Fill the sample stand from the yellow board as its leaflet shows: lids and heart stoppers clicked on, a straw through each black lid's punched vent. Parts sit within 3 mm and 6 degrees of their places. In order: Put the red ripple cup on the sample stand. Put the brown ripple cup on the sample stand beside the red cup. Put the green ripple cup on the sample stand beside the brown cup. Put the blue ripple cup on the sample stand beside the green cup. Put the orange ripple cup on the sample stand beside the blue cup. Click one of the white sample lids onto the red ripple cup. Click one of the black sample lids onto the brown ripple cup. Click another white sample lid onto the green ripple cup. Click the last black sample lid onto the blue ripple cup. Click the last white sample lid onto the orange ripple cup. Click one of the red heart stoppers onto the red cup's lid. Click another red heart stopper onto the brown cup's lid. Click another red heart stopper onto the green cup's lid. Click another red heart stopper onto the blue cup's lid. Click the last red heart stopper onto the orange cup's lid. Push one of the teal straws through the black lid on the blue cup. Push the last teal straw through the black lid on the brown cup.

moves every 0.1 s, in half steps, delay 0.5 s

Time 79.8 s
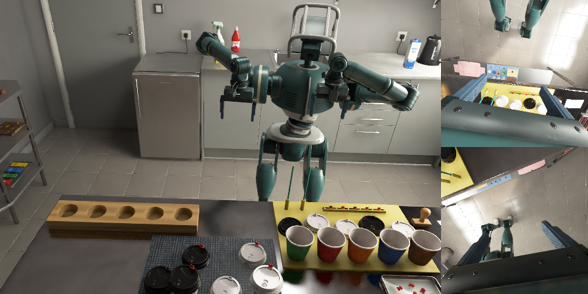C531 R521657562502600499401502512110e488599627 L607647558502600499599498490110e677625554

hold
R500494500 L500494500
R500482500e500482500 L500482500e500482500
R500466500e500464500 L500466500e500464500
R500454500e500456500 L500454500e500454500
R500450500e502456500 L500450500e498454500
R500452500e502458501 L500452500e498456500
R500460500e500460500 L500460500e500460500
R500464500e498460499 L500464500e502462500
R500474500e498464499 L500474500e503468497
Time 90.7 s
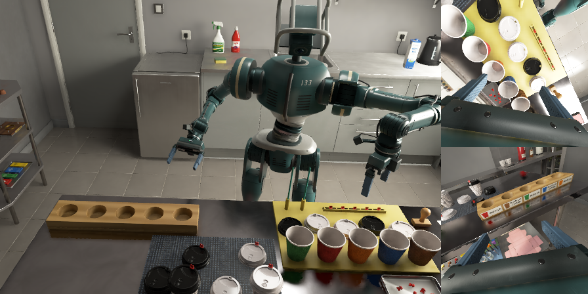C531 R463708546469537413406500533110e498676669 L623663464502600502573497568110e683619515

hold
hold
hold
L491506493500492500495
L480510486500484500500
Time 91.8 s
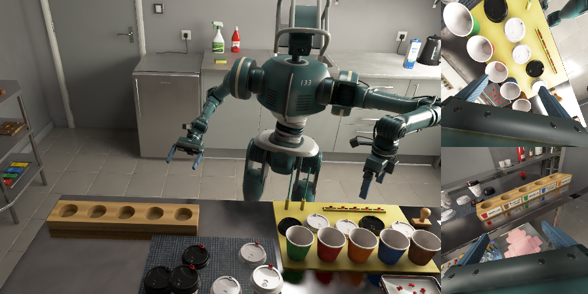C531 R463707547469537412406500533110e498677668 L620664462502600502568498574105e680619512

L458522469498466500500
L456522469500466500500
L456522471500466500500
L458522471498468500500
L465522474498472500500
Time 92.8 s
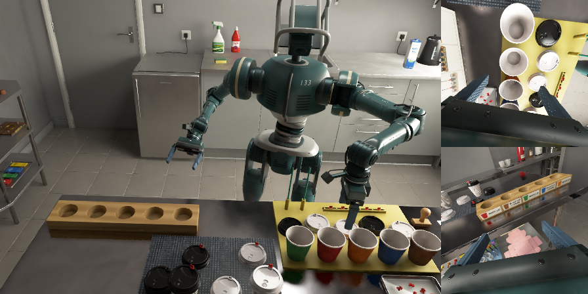C531 R463707547469537413406500533110e498677668 L597677445501600503510497599105e655622498

L500512500
hold
hold
hold
hold
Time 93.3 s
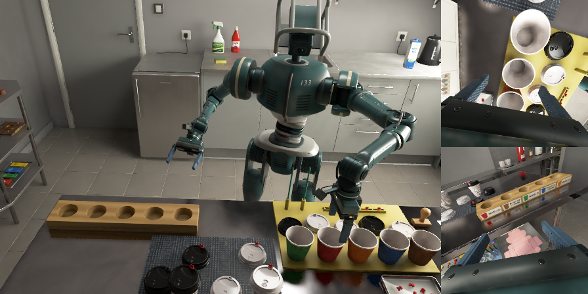C531 R463707547469537413406500533110e498677668 L593686442501600503498497600105e648626496

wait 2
L498516504
L497532510e502508500
L495546513e500508500
L495548513e500516498
L497544508
L500538502
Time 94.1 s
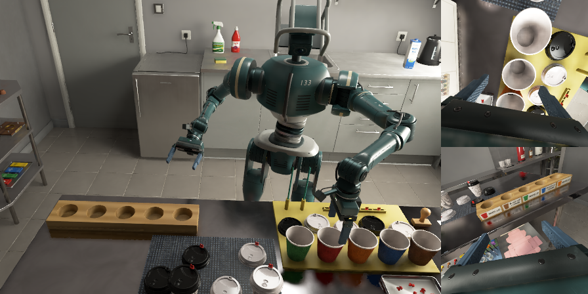C531 R463707547469537412406500533110e498677668 L593687442500600502499498600105e648627496

L502528500
L500518498
L500508500
L500504500
hold
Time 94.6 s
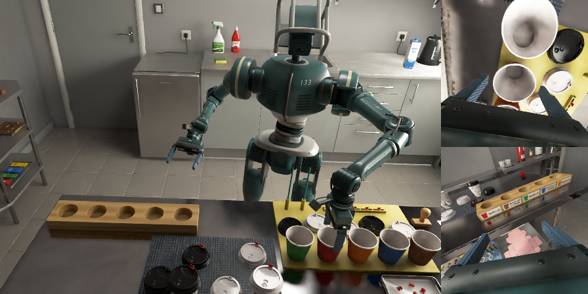C531 R463707547469537412406500533110e498676668 L592699445501600502499498600105e648631496

L500500500500500500476
hold
hold
hold
hold
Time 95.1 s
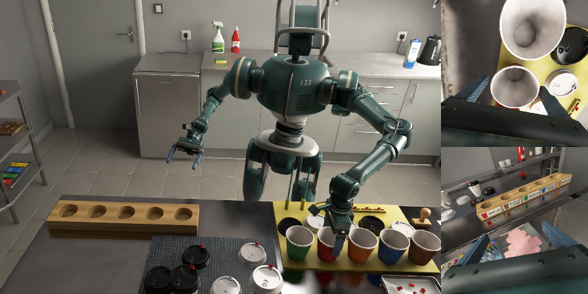C531 R463707547469537412406500533110e498676668 L593703444501600502499498600105e647633496

hold
hold
hold
L500480500
L500456498
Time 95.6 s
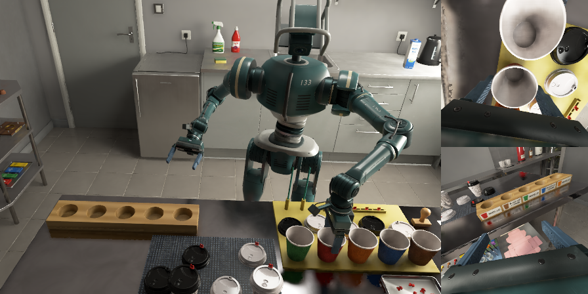C531 R463707547469537412406500533110e498676668 L593703445501600502499498600084e647633496

L498428498
L496412502
L493406505500498500500
L485410508502494500500
L464428516502486500500
L442450525500480500500
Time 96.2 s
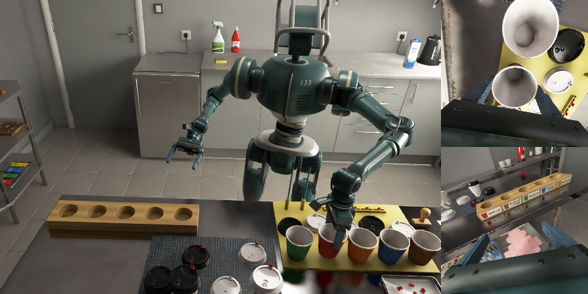C531 R463707547469537412406500533110e498676668 L593696444501600502499498600083e648631496

L437474527500480498500
L438490525500480500500
L456500517500484500500
L473502511500492500500
L489502505
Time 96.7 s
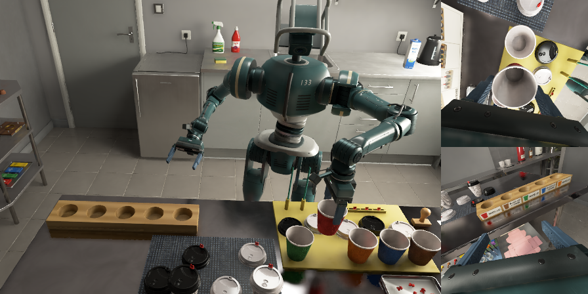C531 R463707547469537412406500533110e498676668 L587674447500600503491497600083e647621496

hold
hold
B500500499
B502497491
B507492477
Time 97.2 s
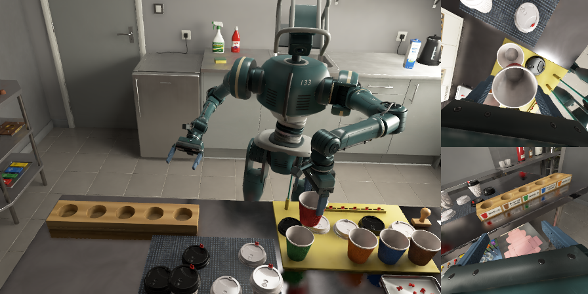C531 R463707547469537412406500533110e498676668 L575672452500600502478498597083e638619495

B511485461
B515480448
B518477438
L498498500500498500500 B519475433
L500500500 B519474432
B518475435
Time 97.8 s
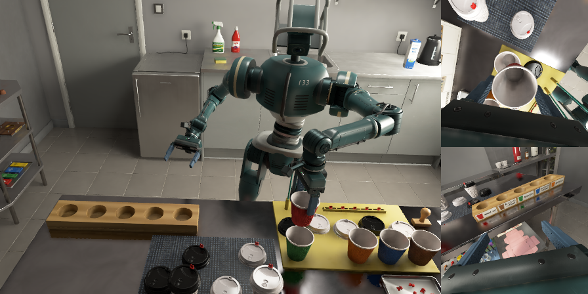C531 R458707552465537414407499538110e498676670 L565672452500600502483498598083e632619493

B516478442
B513483453
B509489467
B505494483
hold
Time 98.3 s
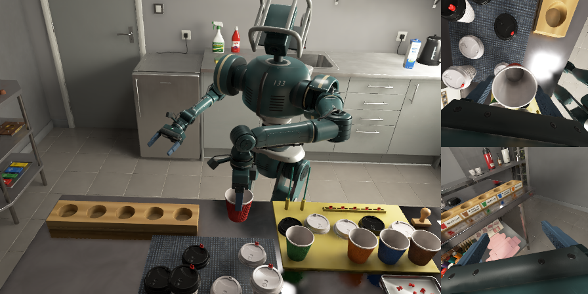C531 R433707579445537425419500559110e501676684 L512672457501600503506497600083e590619480

hold
hold
hold
hold
L489496513500494500500
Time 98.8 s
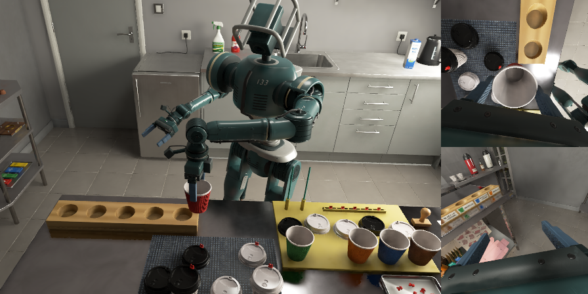C531 R422707597436537433428500569110e504676693 L485672465501600502519498598083e560619478

L475494529500488500500
L460492542500484500500
L452492552500482500500
L453498551500482500500
L462506541500484500500
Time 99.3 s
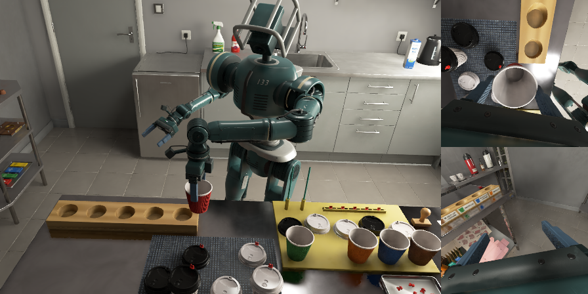C531 R422707597436537433428500569110e504676693 L486672465501600502518498598083e561619478

L476524526500490500500
L487536513500494500500
L493532504
L497520502
L500512500
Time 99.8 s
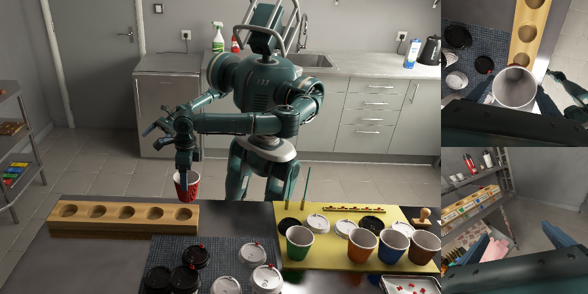C531 R422707597436537433428500569110e504676693 L475670477501600503503497600083e551618482

hold
hold
hold
hold
hold
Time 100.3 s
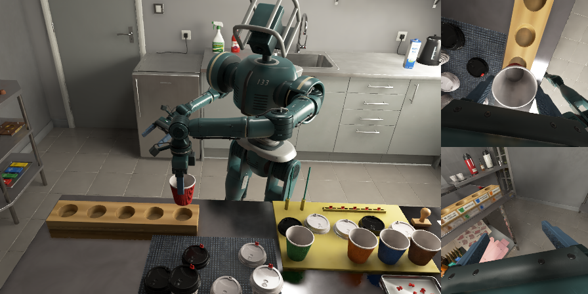C531 R422707597436537433428500569110e504676693 L472677480501600503499497600083e547621484

hold
L497522507
L494548513
L495574515
L496586509
L499578505
L498558501
L500540500
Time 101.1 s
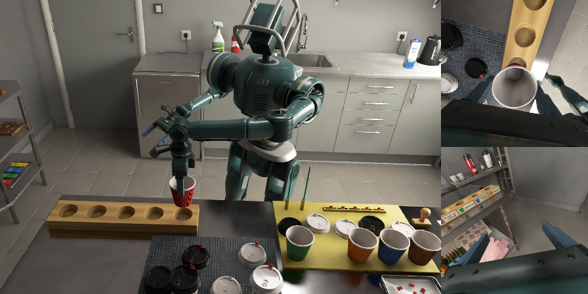C531 R422707597436537433428500569110e504676693 L472681481501600503499497600083e547622484

L500526500
L500514500
hold
hold
L500502500500500500517
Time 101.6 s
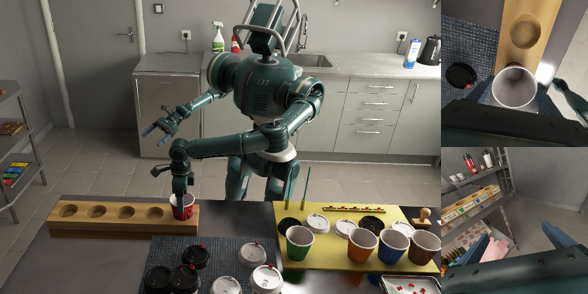C531 R422707597436537433428500569110e504676693 L471700482501600503499497600083e545632485

hold
hold
hold
hold
hold
hold
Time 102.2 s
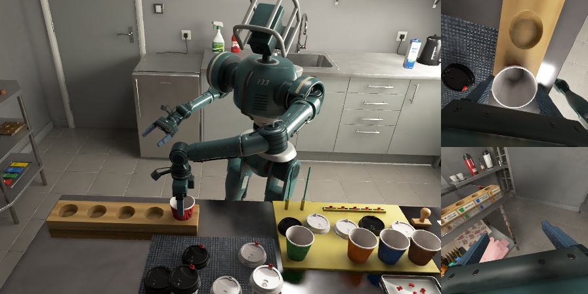C531 R422707597436537433428500569110e504676693 L471702482501600503499497600084e545634485

hold
L502478499
L505456497500500500505
L516444488500502500500
L532446479500506500500
L553462464500510500500
L569480452500512500500
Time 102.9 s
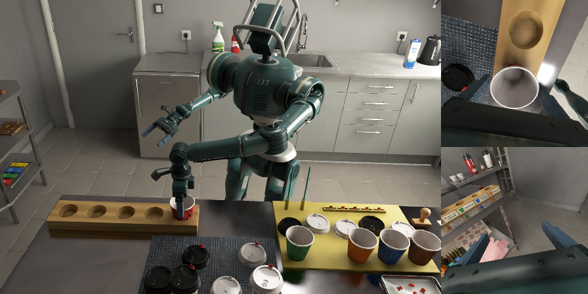C531 R422707597436537433428500569110e504676693 L471702482501600503499497600100e545634485

L578494447500512500500e573486471
L580498446500514500500
L581500445502514499500
L583500444502514499500
L581500445499514498500
